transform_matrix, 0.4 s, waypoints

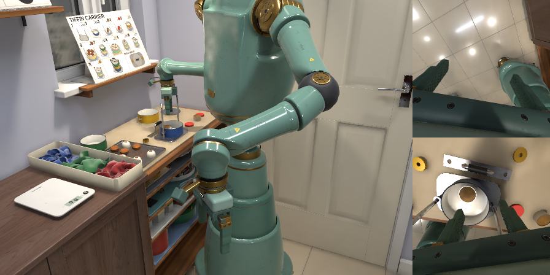R 154 -485 910, 0 0 -100, -46 -89 0, 62. L 383 523 959, 0 0 -100, 0 -100 0, 110. Base. Camera 660 1142 1489, -36 -84 -40, -91 41 -3
right matrix: 0.890 -0.457 -0.001 0.154 -0.457 -0.890 -0.001 -0.485 0.000 0.001 -1.000 0.910; gripper: 0.062
left matrix: 1.000 0.001 -0.001 0.383 0.001 -1.000 0.000 0.523 -0.001 0.000 -1.000 0.959; gripper: 0.110
base: 0.000 0.000 0.000

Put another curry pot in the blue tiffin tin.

right matrix: 1.000 0.015 -0.001 0.080 0.015 -1.000 -0.002 -0.507 -0.001 0.002 -1.000 0.922
left matrix: 1.000 0.001 0.000 0.383 0.001 -1.000 -0.001 0.524 0.000 0.001 -1.000 0.959
